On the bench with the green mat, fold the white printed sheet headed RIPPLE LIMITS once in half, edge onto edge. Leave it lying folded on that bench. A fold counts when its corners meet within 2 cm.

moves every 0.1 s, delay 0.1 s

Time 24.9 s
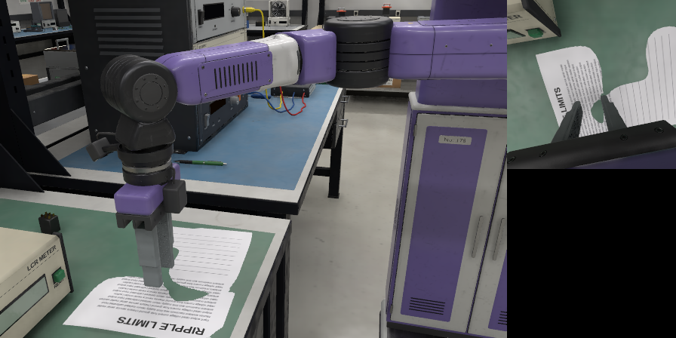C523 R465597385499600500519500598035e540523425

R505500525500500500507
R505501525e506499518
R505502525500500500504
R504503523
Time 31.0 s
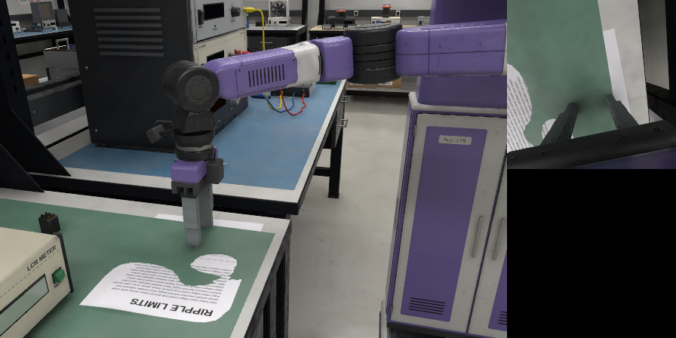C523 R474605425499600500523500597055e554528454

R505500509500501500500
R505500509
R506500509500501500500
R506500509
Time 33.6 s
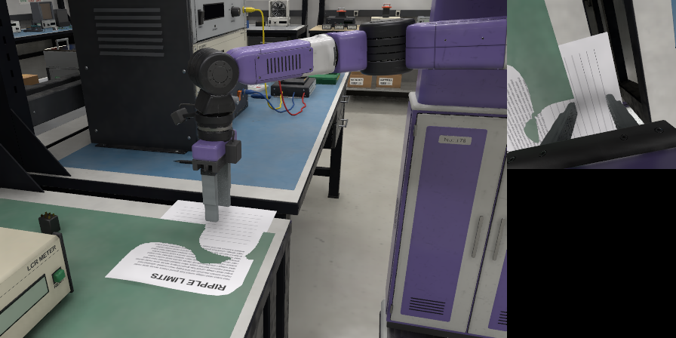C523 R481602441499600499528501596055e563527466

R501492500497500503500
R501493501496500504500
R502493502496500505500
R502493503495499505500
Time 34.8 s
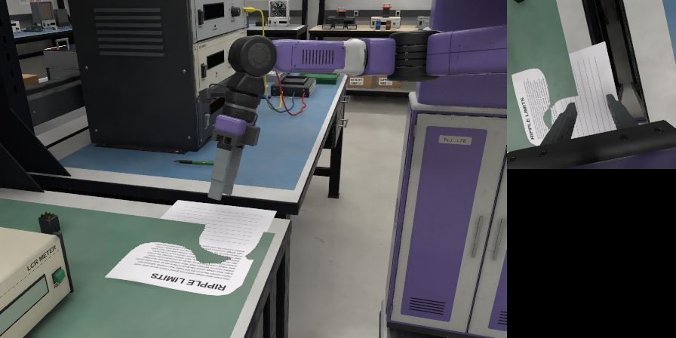C523 R482595444474594477525530592055e582535480

R502498505492502508500
R503499505493503507500
R503499505493503507500e520516508
R503499505492502507500
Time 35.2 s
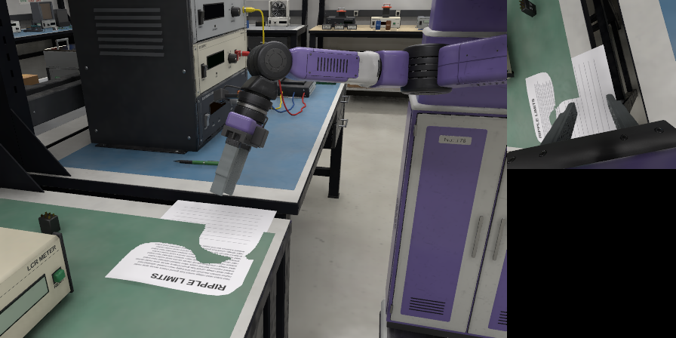C523 R483595446463587468523543587055e591543483

R503499506492502507500
R502498506493503507500
R502500506493503506500
R502500506494502506500
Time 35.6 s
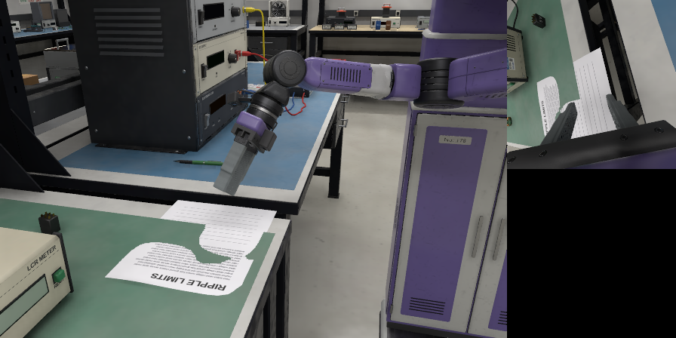C523 R483595448452578460522555581055e600551485

R502500505494502505500
R501503504494502504500
R500506505495502504500
R500508503497502503500
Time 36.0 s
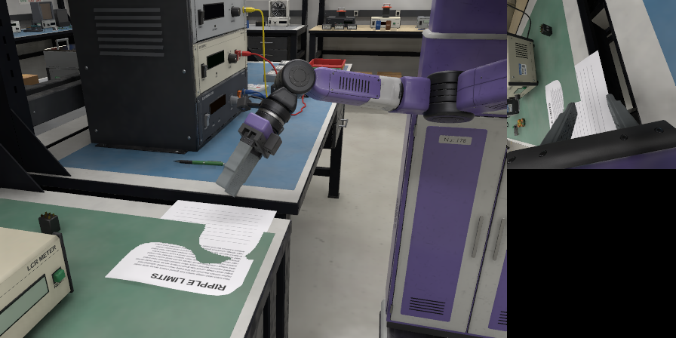C523 R484595450446571455520562576055e606558484

R499509501498501501500e502506497
R496510497
R495510493
R495509490
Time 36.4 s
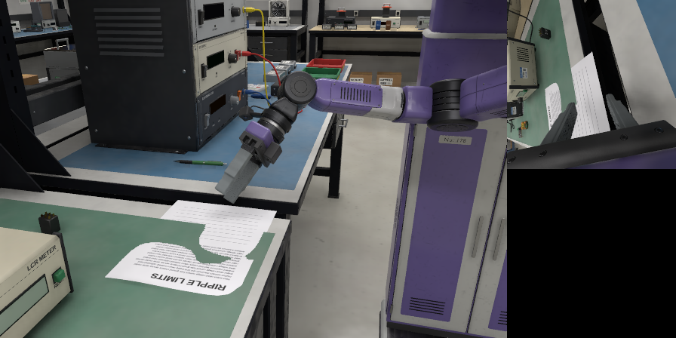C523 R483600451443567453519567572055e607561482

R496507491
R497505492
R498504493
R498503494
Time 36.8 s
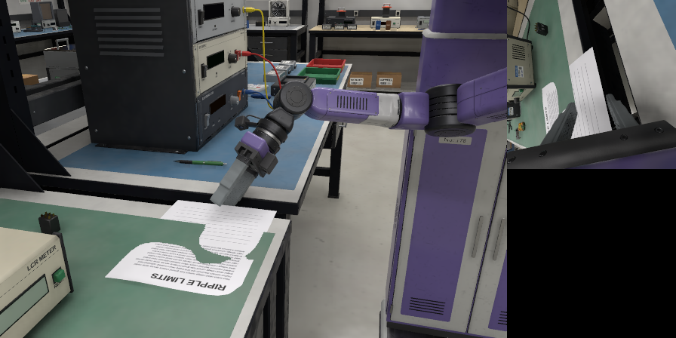C523 R481604447443567453519566572055e605564480

R498502495
R499501497
hold
hold
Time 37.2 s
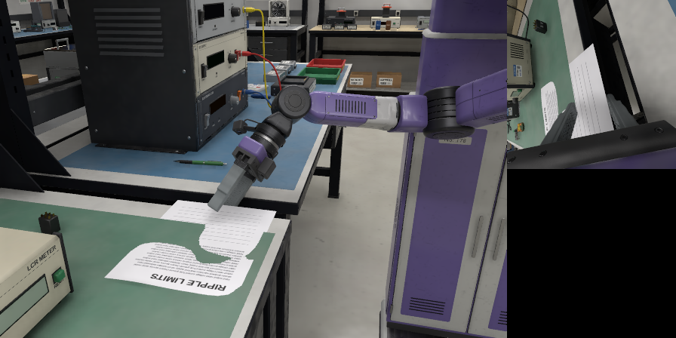C523 R480606445443568453519566572055e604564479

hold
R501496500
R501493501500500501497
R501491501500500500507
R501491499500500500490
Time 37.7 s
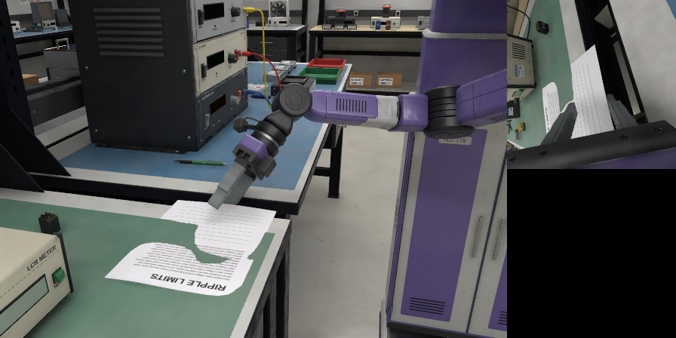C523 R480604446443567453519566572055e604564480

R501492500500500500488
R501493502500500500476
R501494503
R501495502500500500486
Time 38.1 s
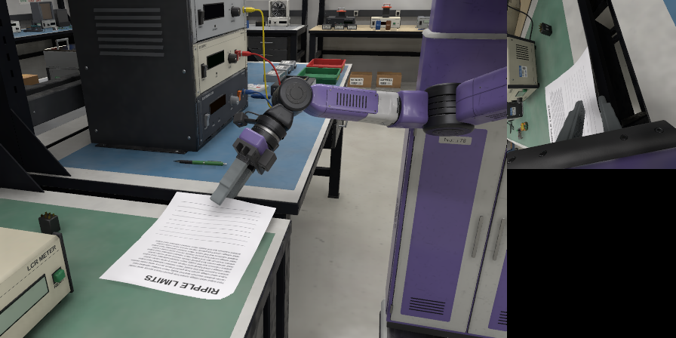C523 R480601446443567453519567572027e604563480

R501496503
R501496503500500500487
R501496502
R501496501
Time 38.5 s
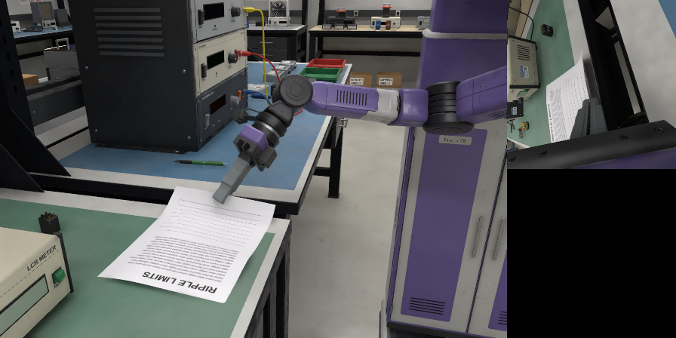C523 R480600447443567453519567572002e604562481

hold
hold
R501499500
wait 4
R501496500503499499500
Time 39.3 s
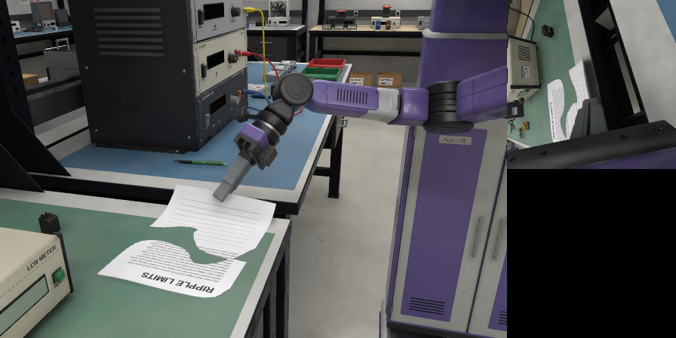C523 R480599447443567453519567572002e604562481

R501493500505499498500
R501491500507499497500
R500490499508498496500
R500488499509498496500
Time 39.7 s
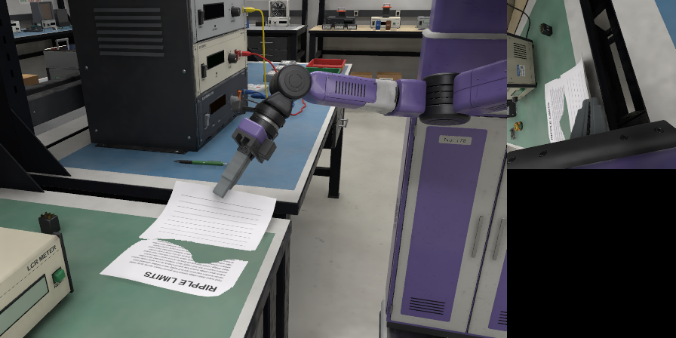C523 R481596447446573458520560578002e602558482

R500488499510498496500
R501488498511498496500
R501488498512499496500
R501489498512499496500
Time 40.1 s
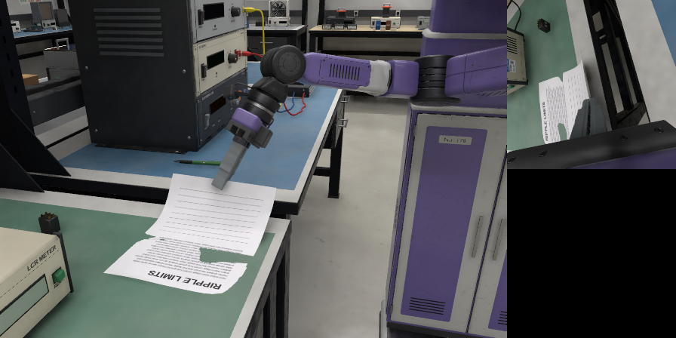C523 R480592447452582469521545587002e597548484

R501489498512499496500
R500488497513499496500
R500488497513499496500e482471498
R500488496513499496500
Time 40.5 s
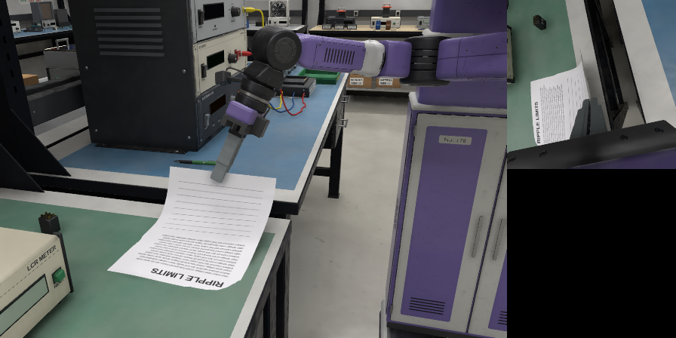C523 R480587446458589485522527594002e590538484

R501488495512500496500
R500489494512500496500
R500491494511499497500
R500492494511499497500
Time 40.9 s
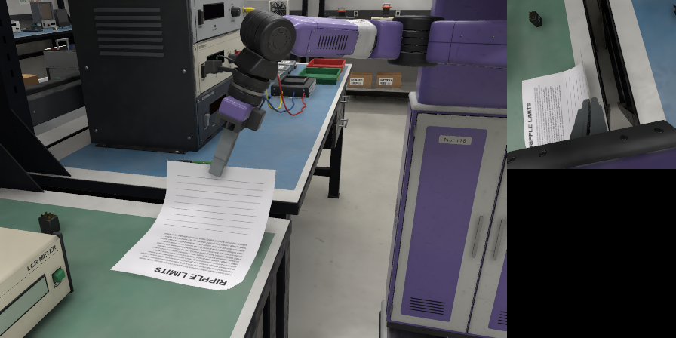C523 R480583444463593501523508597002e582527481

R499493495510500497500
R499493495508500498500
R499494496507500499500
hold
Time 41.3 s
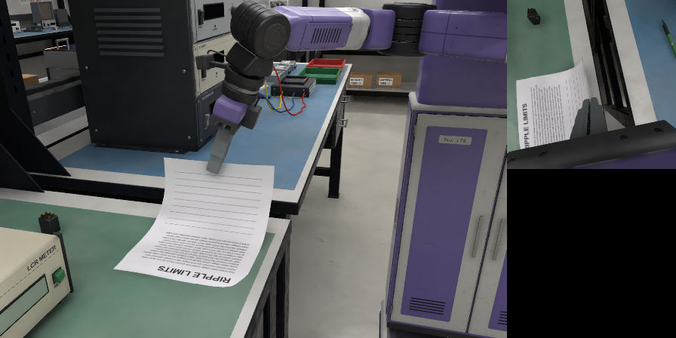C523 R480580442467593514522493597002e575521477

hold
R501498500500500500500
hold
hold
